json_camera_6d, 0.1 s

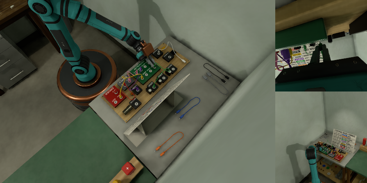R 108 -183 1158, 63 78 -1, 76 -61 23, 11. Camera 1019, -7 -43 -90
{"arm": {"position": [0.108, -0.183, 1.158], "rotation": [-0.173, 0.145, 0.974, 0.761, -0.608, 0.225], "gripper": 0.011}}

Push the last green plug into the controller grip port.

{"arm": {"position": [0.109, -0.180, 1.162], "rotation": [-0.179, 0.139, 0.974, 0.761, -0.608, 0.227], "gripper": 0.000}}
